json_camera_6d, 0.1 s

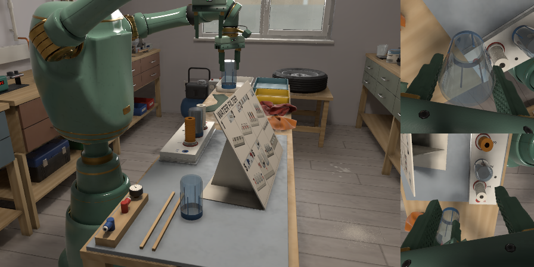R 28 -334 1137, 0 93 36, -100 1 -3, 67. L 115 -261 1329, 2 93 36, -87 19 -45, 58. Base. Camera 539, 0 -93 -36
{"right": {"position": [0.028, -0.334, 1.137], "rotation": [0.030, 0.359, -0.933, -1.000, 0.009, -0.029], "gripper": 0.067}, "left": {"position": [0.115, -0.261, 1.329], "rotation": [0.492, 0.306, -0.815, -0.870, 0.190, -0.455], "gripper": 0.058}, "base": [0.000, 0.000, 0.000]}

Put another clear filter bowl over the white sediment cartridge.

{"right": {"position": [0.028, -0.334, 1.136], "rotation": [0.030, 0.359, -0.933, -1.000, 0.010, -0.028], "gripper": 0.067}, "left": {"position": [0.057, -0.246, 1.333], "rotation": [0.713, 0.255, -0.653, -0.701, 0.254, -0.667], "gripper": 0.052}, "base": [0.000, 0.000, 0.000]}
